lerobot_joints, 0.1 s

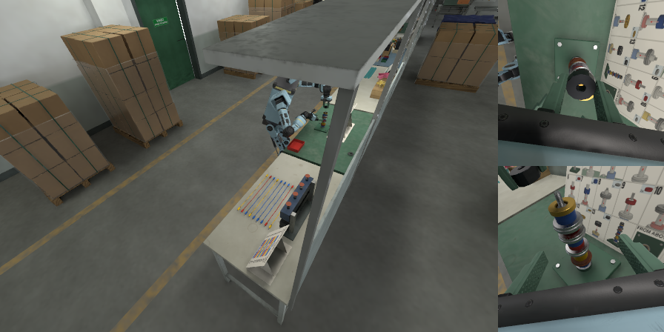R joints 49 51 -58 137 6 -48 -129, 445 -97 996, 75 55 -36, 59 -81 0, 104. L joints 106 11 -77 88 81 -102 141, 493 6 1080, 13 1 -99, 90 -41 11, 38. Torso joints 476. Base. Camera 442 -2267 2272, -28 67 -69, 94 32 -7
{"right_j1.pos": 48.6, "right_j2.pos": 50.8, "right_j3.pos": -58.3, "right_j4.pos": 136.7, "right_j5.pos": 6.4, "right_j6.pos": -48.0, "right_j7.pos": -128.9, "right_grip.pos": 95, "left_j1.pos": 106.1, "left_j2.pos": 11.3, "left_j3.pos": -76.8, "left_j4.pos": 88.4, "left_j5.pos": 81.1, "left_j6.pos": -101.9, "left_j7.pos": 141.0, "left_grip.pos": 35, "t1.pos": 475.8, "forward.pos": 0.0, "left.pos": 0.0, "turn_left.pos": 0.0}

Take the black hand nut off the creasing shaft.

{"right_j1.pos": 49.6, "right_j2.pos": 49.4, "right_j3.pos": -58.7, "right_j4.pos": 136.8, "right_j5.pos": 7.1, "right_j6.pos": -50.7, "right_j7.pos": -129.1, "right_grip.pos": 92, "left_j1.pos": 106.1, "left_j2.pos": 13.8, "left_j3.pos": -77.0, "left_j4.pos": 92.2, "left_j5.pos": 80.1, "left_j6.pos": -101.1, "left_j7.pos": 134.1, "left_grip.pos": 30, "t1.pos": 475.9, "forward.pos": 0.0, "left.pos": -0.1, "turn_left.pos": 0.0}
